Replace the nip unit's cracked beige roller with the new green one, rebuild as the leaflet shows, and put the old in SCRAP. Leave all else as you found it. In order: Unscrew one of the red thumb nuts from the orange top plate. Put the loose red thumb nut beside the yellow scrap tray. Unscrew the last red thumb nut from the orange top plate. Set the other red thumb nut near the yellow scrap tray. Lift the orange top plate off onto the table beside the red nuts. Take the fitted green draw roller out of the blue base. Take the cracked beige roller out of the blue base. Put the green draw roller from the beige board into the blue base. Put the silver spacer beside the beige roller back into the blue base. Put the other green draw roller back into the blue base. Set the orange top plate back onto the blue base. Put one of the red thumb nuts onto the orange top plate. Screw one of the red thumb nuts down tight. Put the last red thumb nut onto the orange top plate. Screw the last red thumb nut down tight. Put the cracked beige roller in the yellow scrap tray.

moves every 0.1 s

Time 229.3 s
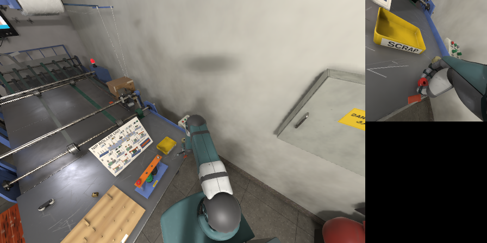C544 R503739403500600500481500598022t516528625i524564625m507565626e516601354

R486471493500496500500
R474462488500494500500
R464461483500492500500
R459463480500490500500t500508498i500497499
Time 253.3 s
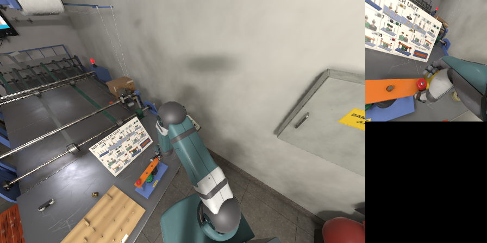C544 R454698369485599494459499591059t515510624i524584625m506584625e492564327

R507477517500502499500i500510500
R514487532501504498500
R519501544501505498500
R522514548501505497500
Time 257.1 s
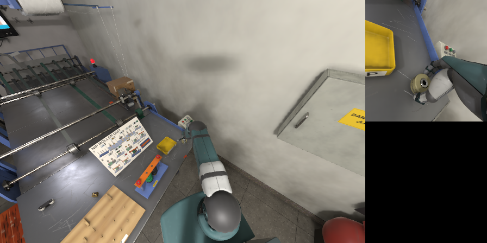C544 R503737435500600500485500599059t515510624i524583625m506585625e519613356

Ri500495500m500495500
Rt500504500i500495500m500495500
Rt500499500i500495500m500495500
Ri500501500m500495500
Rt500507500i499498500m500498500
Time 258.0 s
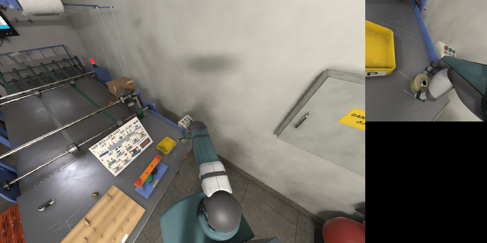C544 R503737435500600500485500599048t515515624i524578626m506578626e519613356

R499491500
R490479498500499500500
R478471494500496500500
R465469490500494500500
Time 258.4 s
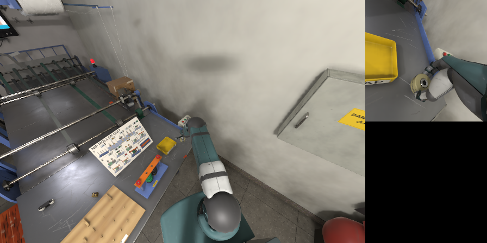C544 R499729434500600501482499598048t516515624i524577625m506578625e517606355

R456475486499492500500
R452480484499491500500
R450482482500491500500
R450482481500491500500
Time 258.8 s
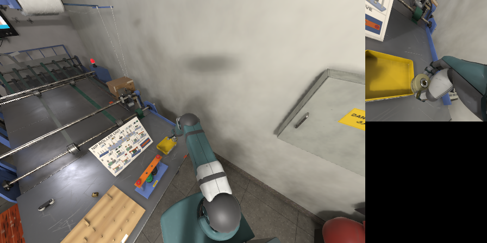C544 R478720427500600501469499595048t516515624i524577625m506578625e508597351

R452483480500491500500
R458492480500492500500
R465503483500494500500
R479510489
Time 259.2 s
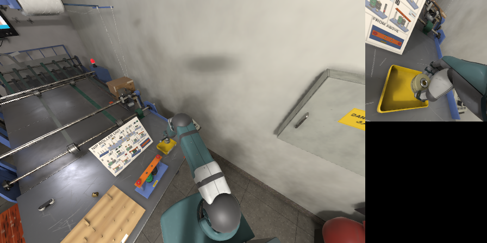C544 R463718420500600500459500591048t516515624i524577625m506578625e499593348

R491510496
R498507500500500500500
R500506500
R500504499500500500500
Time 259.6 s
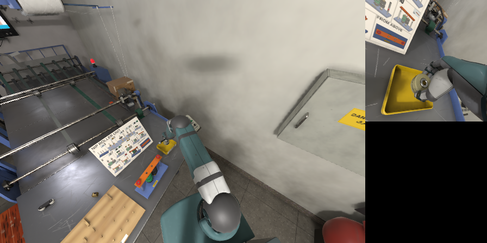C544 R462721419500600500459500591048t516515624i524577625m506578625e498596348

R500502500
R500500500
hold
hold
hold
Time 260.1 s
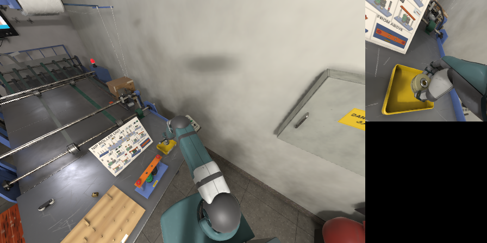C544 R462722419500600500459500591048t516515624i524577625m506578625e498597348

R500508501
R500518501
R501526501
R500528501
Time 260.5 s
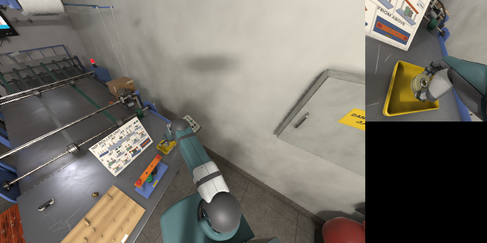C544 R462729419500600500459500591048t516515624i524577625m506578625e497603349

R500524500
R500517499
R501508499
hold
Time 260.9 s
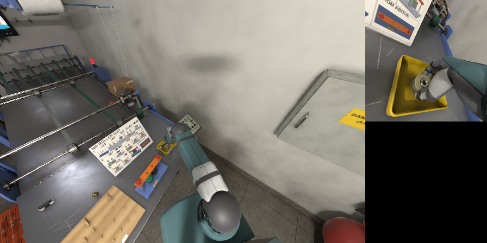C544 R462736419500600500459500591048t516515624i524577625m506578625e497610349

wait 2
R500500500t500516498i499492499m500492499
Rt500505500i500497500m500497500
Rt500499500i500501500m500501500
R500500500t500497500i500503500m500503500
Rt500495500i500505500m500505500
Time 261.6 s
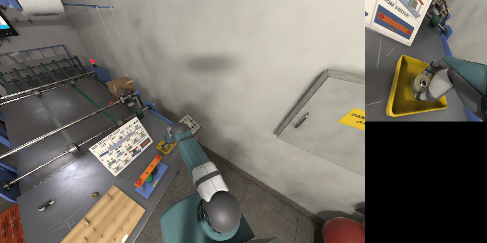C544 R462736419500600500459500591052t515513625i524579626m506580626e497610349

Rt500488499i500513499m500513499
Rt500490500i500511500m500510500
Rt500494500i500507500m500506500
Rt500499500
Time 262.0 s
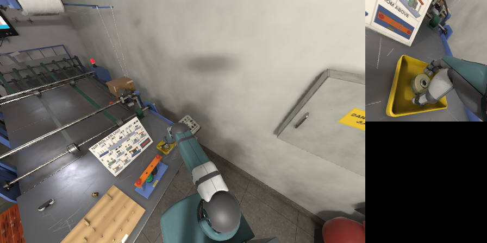C544 R462736419500600500459500591073t515503624i524591626m506590626e497610349

hold
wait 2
R500487500t500494500i500506500m500506500
R501473499t500485499i499513500m500516500
R504462491
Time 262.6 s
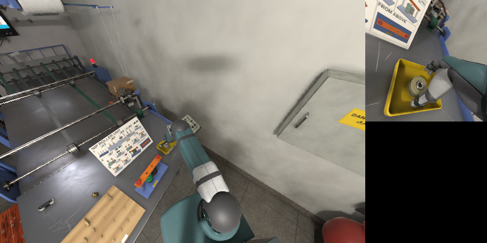C544 R462729419500600501459499591092t515493624i524600626m506600626e497605349

R509460482i500508499
R513461473t500497499i500504499
R516465467
R516467465
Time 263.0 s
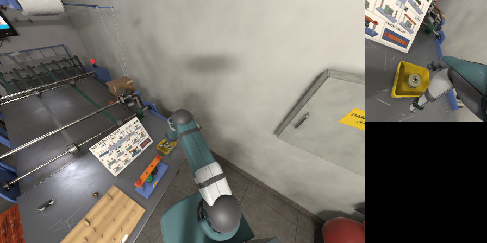C544 R467713408500600501459499591096t515488623i524606624m506606626e499586345

R516468466
R513473471
R510481479
R505491489
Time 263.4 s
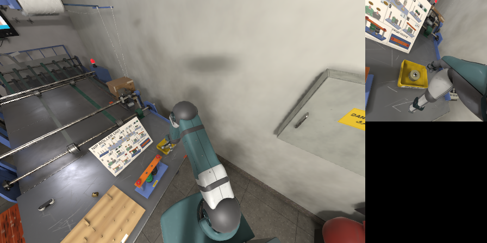C544 R472703397500600501459499591096t515488623i524606624m506606626e502571339

R502497496
hold
hold
hold
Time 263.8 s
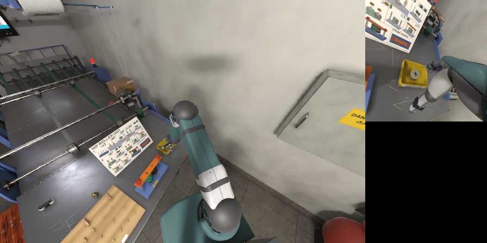C544 R473703397500600500459500591096t515488623i524606624m506606626e502570338

hold
hold
hold
hold
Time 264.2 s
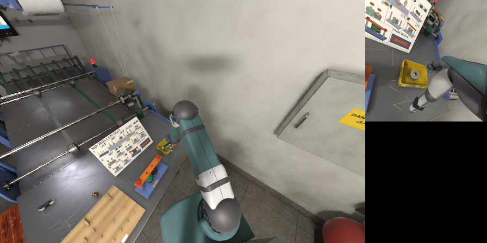C544 R473703397500600500459500591096t515488623i524606624m506606626e502570338

hold
hold
hold
hold
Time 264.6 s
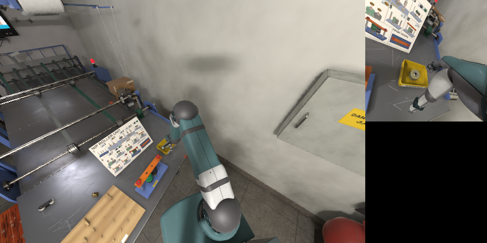C544 R472703397500600500459500591096t515488623i524606624m506606626e502570338

done
